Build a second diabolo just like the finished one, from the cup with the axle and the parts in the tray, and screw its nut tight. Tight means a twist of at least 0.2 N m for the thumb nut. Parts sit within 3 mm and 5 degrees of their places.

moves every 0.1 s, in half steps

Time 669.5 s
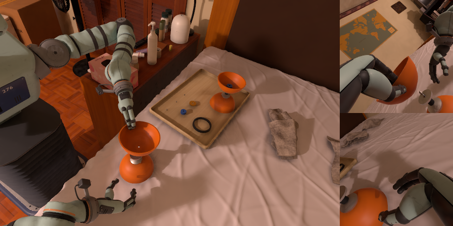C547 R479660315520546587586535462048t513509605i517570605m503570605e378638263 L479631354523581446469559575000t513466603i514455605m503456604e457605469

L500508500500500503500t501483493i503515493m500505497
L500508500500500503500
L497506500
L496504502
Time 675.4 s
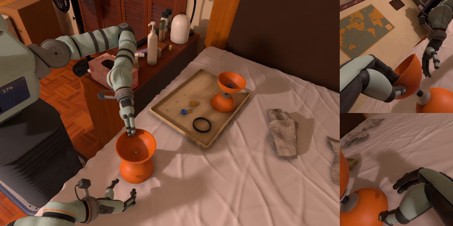C547 R479660315520546587586535462048t513509605i517570605m503570605e378638263 L479639354519583447467556576000t512467603i516457605m505455604e459610468

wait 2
Lt501491497i500506498m499504498
Lt500499500i500501500m500501500
Lt500501500i500499500m500499500
Lt500502500i500499500m501498500
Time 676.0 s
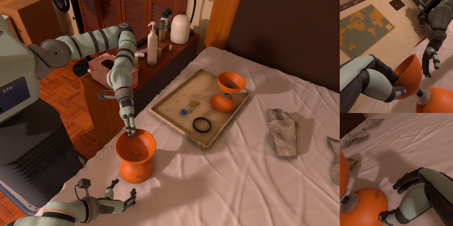C547 R479660315520546587586535462048t513509605i517570605m503570605e378638263 L478639354519583447467556576001t512468604i516455605m505454605e459610468

Lt500502499i500498499m501498499
Lt500502500i500497500m500497500
Lt500510500i500489500m500491500
Li501490501
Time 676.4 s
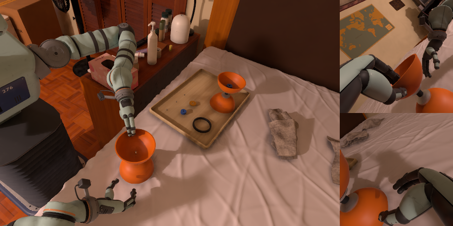C547 R479660315520546587586535462048t513509605i517570605m503570605e378638263 L478639354519583447467556576006t512470604i516453605m505451605e459610468

Lt501507500i501492500m499493500
hold
Lt501500501i501498500
Lt500500501
hold
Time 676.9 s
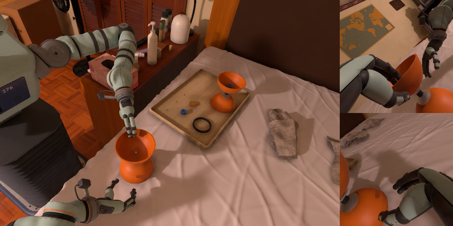C547 R479660315520546587586535462048t513509605i517570605m503570605e378638263 L478639354519583447467556576023t513478604i517443605m504443605e459610468

hold
L497488503
L495476506
L492466509
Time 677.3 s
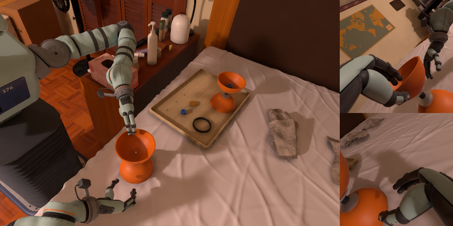C547 R479660315520546587586535462048t513509605i517570605m503570605e378638263 L478637354519583447467556576023t513478605i518443605m504443605e458607468

L492460512
L494464510
L494474508
hold
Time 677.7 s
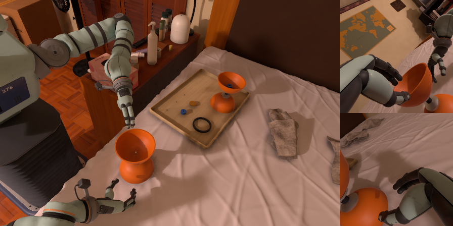C547 R479660315520546587586535462048t513509605i517570605m503570605e378638263 L477629357519583447467556576023t513478605i518443605m504443605e455601470

L497494500
hold
hold
L507496511502496501500t500501500m499499501
L517494520505490504500t500502500i500498500m499498501
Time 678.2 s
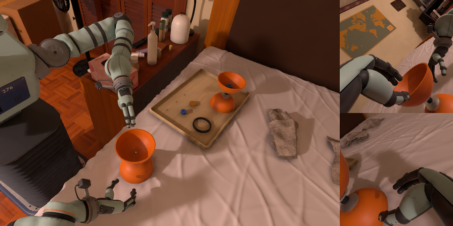C547 R479660315520546587586535462048t513509605i517570605m503570605e378638263 L478629357519583447467556576023t513478605i518443605m504443605e455599471

L526492528507486504500
L534490537510482503500t500502500i500498500m500498500
L543490545513476506500t500502500i500498500m500498500
L550494550516474506500
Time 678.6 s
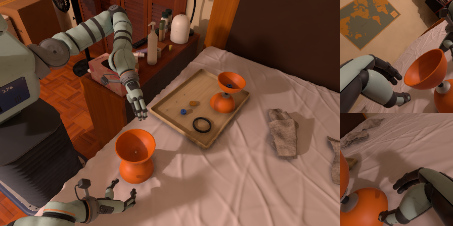C547 R479660315520546587586535462048t513509605i517570605m503570605e378638263 L485628364522587455456550574027t513480605i518441605m503441606e451593473

L551496554515474504500t500503500i500497500m500497500
L550494555515474504500t500502500i500498500m500498500
L551494557513474509500t500504500i500497500m500497500
L553496558512474510500t500502500i500499500
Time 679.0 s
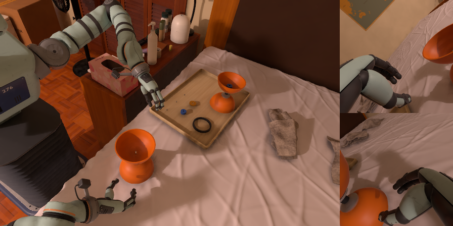C547 R479660315520546587586535462048t513509605i517570605m503570605e378638263 L499628378525593472437538568032t512483605i518438605m503438606e446588475

L556504561511474512500t500503500i500497500m500497500
L560510562510474513500i500498500m500498500
L562516563510474513500t500503500i500497500m500497500
L562522566510474513500m500499500
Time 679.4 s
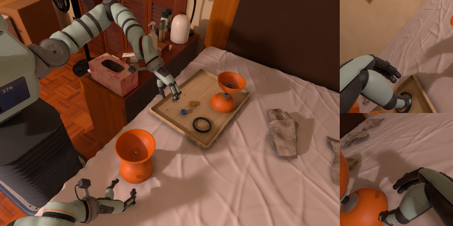C547 R479660315520546587586535462048t513509605i517570605m503570605e378638263 L510630391520596481423527558037t512485605i518436605m503435606e446588475

L561526567510472513500t500503500i500497500m500498500
L558528565510472513500i500498500
L556530561508474512500t500503500i500497500m500497500
L556534558508474512500
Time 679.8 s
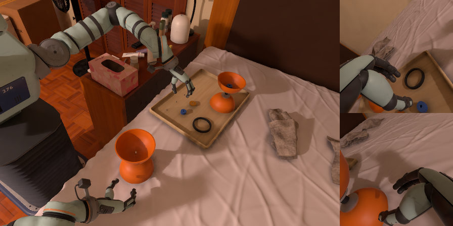C547 R479660315520546587586535462048t513509605i517570605m503570605e378638263 L525638407510599492409513540043t512488605i518433605m503433606e449592474

L554538554510474513500t501503500i500498500m500497500
L551542551510474513500i500498500e535538474
L544544547508480509500
L536546541506486505500t500501500
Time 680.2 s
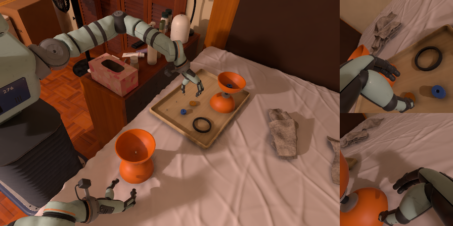C547 R479660315520546587586535462048t513509605i517570605m503570605e378638262 L537647419501600498403501523048t513491605i518430605m503430606e455599470

L528552535
L519556527
L514546520
L511534512
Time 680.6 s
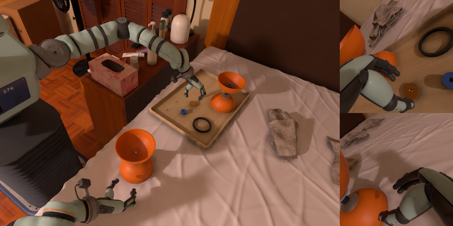C547 R479660315520546587586535462048t513509605i517570605m503570605e378638262 L542658425499600500402499521049t513491605i518430605m503430606e457604469

L503516505
hold
hold
hold
hold
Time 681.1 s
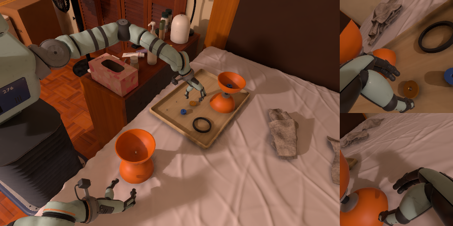C547 R479660315520546587586535462048t513509605i517570605m503570605e378638262 L543662426500600500402500520049t513491605i518430605m503430606e458606469

L497502497
L498508496t500498500i500502500m500501500
L498516496t500495500i500503500m500502500
L500522497t500498500i500502500
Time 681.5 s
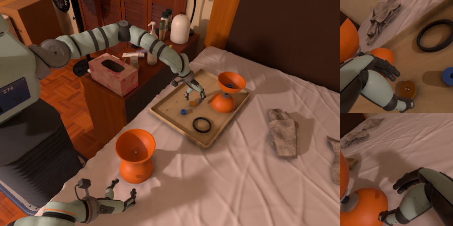C547 R479660315520546587586535462048t513509605i517570605m503570605e378638262 L543665426500600500402500520046t513490605i518431605m503431606e458607468

L498520499t500496500i500503500m500503500
L497512500t500501500i500501500m500501500
L496502502
Lt500501500i500499500
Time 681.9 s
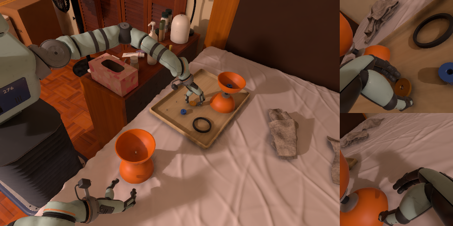C547 R479660315520546587586535462048t513509605i517570605m503570605e378638262 L543668426500600500402500520042t513488605i518433605m503433606e459609468

L497496500
hold
Lt500498500i500503500m500504500
Lt500495500i500505500m500506500
Li500505500
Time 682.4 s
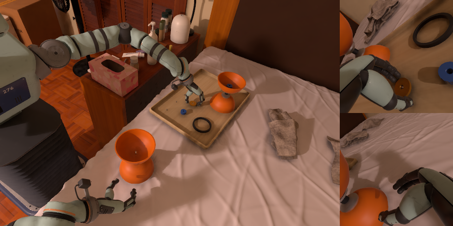C547 R479660315520546587586535462048t513509605i517570605m503570605e378638262 L543669426500600500402500520040t513488605i518435605m503436606e459609468

Lt500495500i500505500m500506500
Lt500495500i500505500
Lt500495500
Lt500497499m500502499
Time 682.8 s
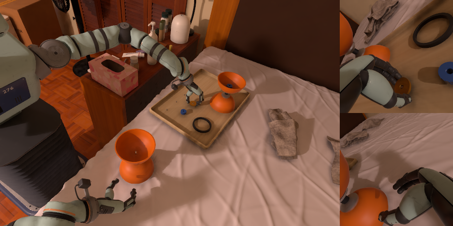C547 R479660315520546587586535462048t513509605i517570605m503570605e378638262 L543668426500600500402500520030t513483605i518440606m503441606e459609468

Lt500493499i500504499m500503499
Lt500492498i500505499
Lt500491498i500506498m500504499
Li500506499
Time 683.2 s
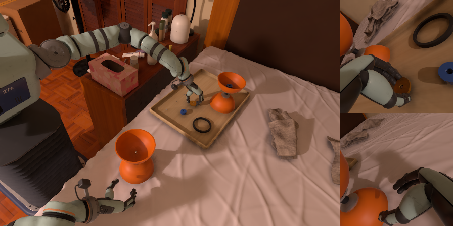C547 R479660315520546587586535462048t513509605i517570605m503570605e378638262 L543668426500600500402500520028t513482605i518440605m503442605e459609468

hold
hold
L497490500
L498486499
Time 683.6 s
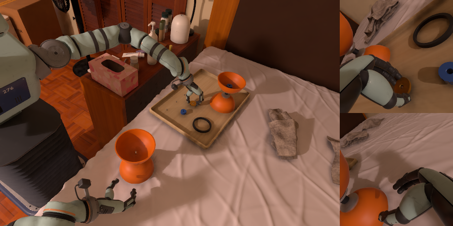C547 R479660315520546587586535462048t513509605i517570605m503570605e378638262 L543668426500600500402500520027t513481604i518441605m503442605e458608468

L497480497
L496476499
L496474499
L497472497
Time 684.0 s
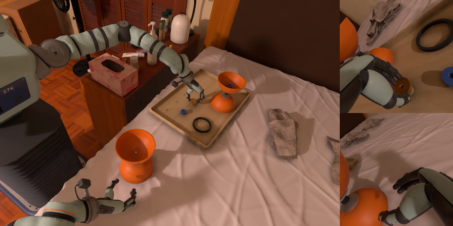C547 R479660315520546587586535462048t513509605i517570605m503570605e378638262 L543664425500600500402500520027t513481604i518441605m503442605e458607468

L497472497
L496474499
L497480500
L497484500
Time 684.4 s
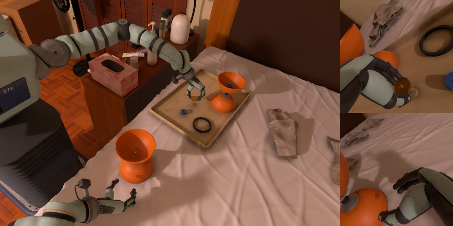C547 R479660315520546587586535462048t513509605i517570605m503570605e378638262 L543659425500600500402500520027t513481604i518441605m503442605e458605469

L497490500
hold
hold
L494480495
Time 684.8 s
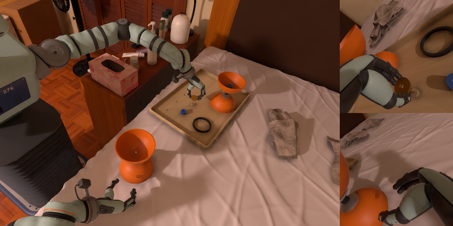C547 R479660315520546587586535462048t513509605i517570605m503570605e378638262 L543659425500600500402500520027t513481604i518441605m503442605e458605469

L489462488
L483444483t502492499
L478430479
L475426471
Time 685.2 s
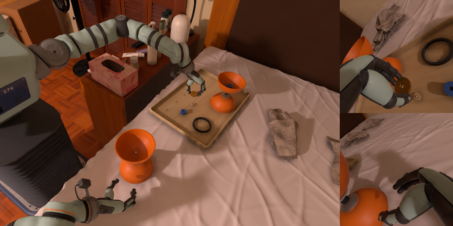C547 R479660315520546587586535462048t513509605i517570605m503570605e378638262 L541650423500600500402500520027t513482604i518441605m503443605e457601469

L471430463
L465442457
L460454451
L456464444
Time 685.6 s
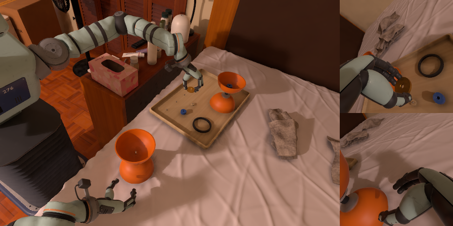C547 R479660315520546587586535462048t513509605i517570605m503570605e378638262 L533635412500600500402500520027t514482605i518441605m503443605e456598468

L451468435t499491499i499506499m501502500
L447468426
L444470424
L443474422t500493498
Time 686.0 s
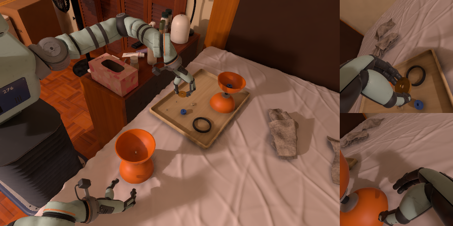C547 R479660315520546587586535462048t513509605i517570605m503570605e378638262 L524630399500600500402500520027t513481605i518441606m504442606e460598464

L442476420t500495499i500504499m500502499e532504453
L442480420t500496499i500503499m500501499
L441484421t500496499
L443492422t501494499i500504499
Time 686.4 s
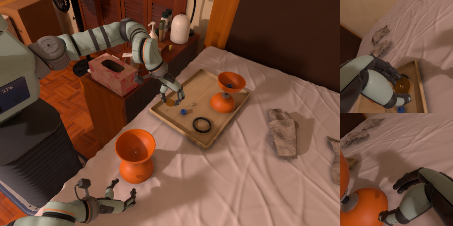C547 R479660315520546587586535462048t513509605i517570605m503570605e378638263 L511626381500600500402500520028t513482605i518440605m504442605e466598454

L444494421t501492499i500506499m500502500
L444494418t501491499m500503500
L442494417
L441498415t501491498m500503499
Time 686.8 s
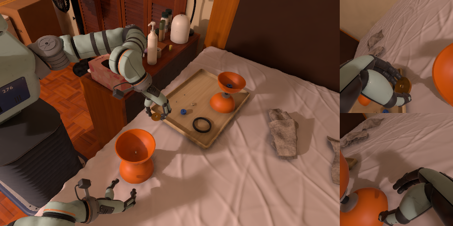C547 R479660315520546587586535462048t513509605i517570605m503570605e378638263 L498625361500600500402500520027t513481605i518441605m504442606e472598439

L442502417t501493498
L448506425t501494499i499504499m500502499
L457512440t500495499
L468526460t500492499i499506499
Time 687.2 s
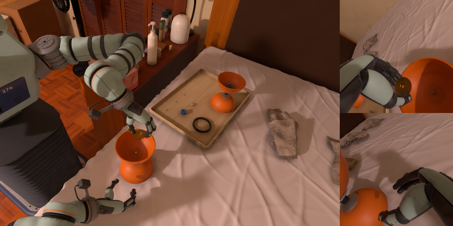C547 R479660315520546587586535462048t513509605i517570605m503570605e378638263 L487627344500600501402500520028t514482605i518441605m503443605e474596422

L480538478
L489542488t500491498
L494538495
L496522499
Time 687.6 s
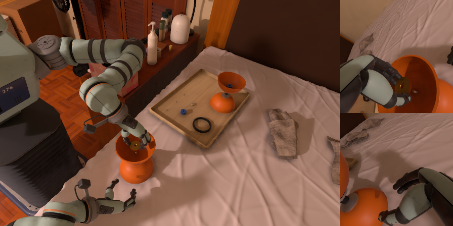C547 R479660315520546587586535462048t513509605i517570605m503570605e378638263 L484637340500600500402500520027t513481604i517441605m503443605e475601419

L497506500
hold
hold
L497500500
